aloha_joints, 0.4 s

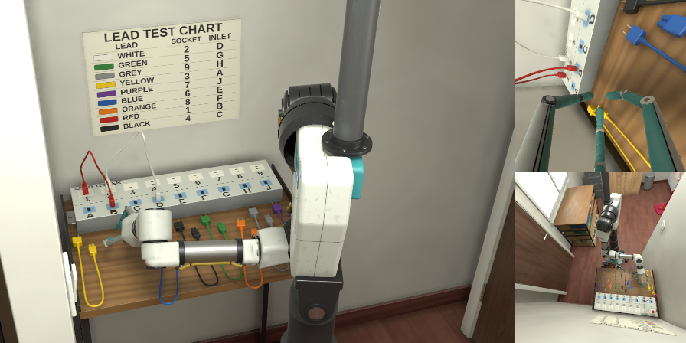R joints -7 10 -9 103 -39 -74 -86, 491 -430 882, 45 -63 -63, -3 70 -72, 29, tips 0 -21 200, 19 10 200, -18 10 200. Torso joints 518. Base. Camera 132 1085 2116, 0 -83 -56, -100 -2 3
[-0.129, 0.174, -0.160, 1.793, -0.677, -1.287, -1.509, 0.17, 0.000, -0.021, 0.200, 0.019, 0.010, 0.200, -0.018, 0.010, 0.200, 0.518, 0.000, 0.000, 0.000]

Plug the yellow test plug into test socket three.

[0.028, 0.154, -0.311, 1.524, -0.844, -1.368, -1.617, 0.17, 0.000, -0.022, 0.200, 0.018, 0.010, 0.200, -0.018, 0.010, 0.200, 0.519, 0.000, 0.000, 0.000]
